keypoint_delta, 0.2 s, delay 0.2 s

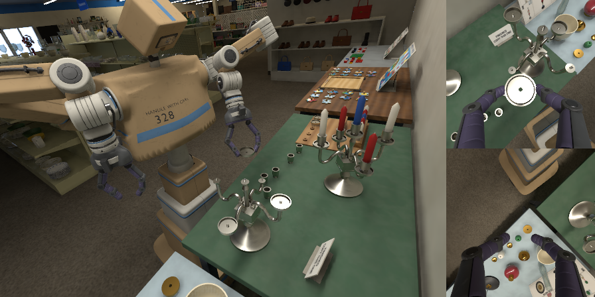R -303 376 428, 1 100 0, 99 -1 13, 36, tips 0 -27 146, 0 26 146. L 29 396 611, 14 87 -48, -96 1 -26, 47, tips 0 32 146, 0 -32 146. Base. Camera 637, -6 53 85, 99 12 0

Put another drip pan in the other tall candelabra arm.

R500500500i500501500 L443498456502498505476499487t500491498i500514497 B500500500
